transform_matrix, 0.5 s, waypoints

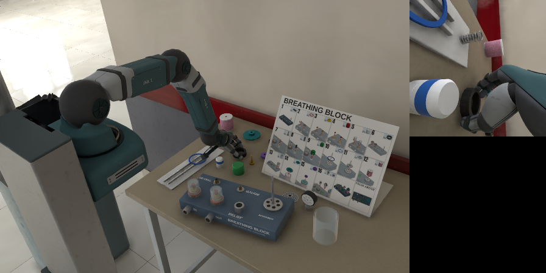R 690 81 16, 43 -38 -82, 72 69 5, 51, tips 15 13 124, 21 80 125, 4 78 125. Base. Camera -354 -816 996, 58 61 -54, 66 -74 -12
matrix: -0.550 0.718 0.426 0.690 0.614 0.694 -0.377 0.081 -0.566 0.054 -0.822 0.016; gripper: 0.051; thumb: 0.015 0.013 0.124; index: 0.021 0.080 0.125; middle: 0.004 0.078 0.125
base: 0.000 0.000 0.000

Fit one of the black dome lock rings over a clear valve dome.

matrix: -0.547 0.723 0.421 0.687 0.618 0.689 -0.380 0.080 -0.565 0.052 -0.824 0.041; gripper: 0.036; thumb: 0.015 0.018 0.124; index: 0.021 0.074 0.125; middle: 0.004 0.078 0.126
base: 0.000 0.000 0.001
